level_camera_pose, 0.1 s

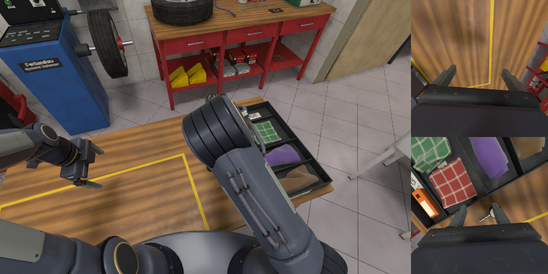R 83 638 463, 20 98 3, -10 5 -99, 60. L -355 566 307, 15 96 21, -17 -18 97, 108. Base. Head 0 52. Camera 757, 0 79 61, 100 0 0
R521659366520598503490505401060 L411642327515596521483482597108 B500500500 E500500

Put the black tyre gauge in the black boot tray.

R514663363529596496481502402065
